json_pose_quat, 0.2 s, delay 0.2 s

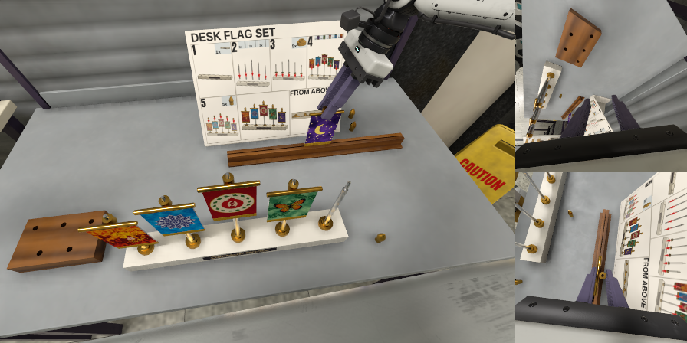R 572 -259 150, 1 34 -94, 100 -4 -1, 22. L 462 411 263, 42 -53 -74, 78 62 0, 51. Base. Head -10 55. Camera 141 -12 551, 56 -10 -82, -17 -99 0
{"right": {"position": [0.572, -0.259, 0.150], "rotation": [0.123, -0.709, -0.683, -0.123], "gripper": 0.022}, "left": {"position": [0.462, 0.411, 0.263], "rotation": [0.323, 0.405, 0.841, -0.158], "gripper": 0.051}, "base": [0.000, 0.000, 0.000], "head": [-0.172, 0.960]}

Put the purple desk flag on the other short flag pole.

{"right": {"position": [0.572, -0.259, 0.161], "rotation": [0.121, -0.708, -0.684, -0.125], "gripper": 0.000}}
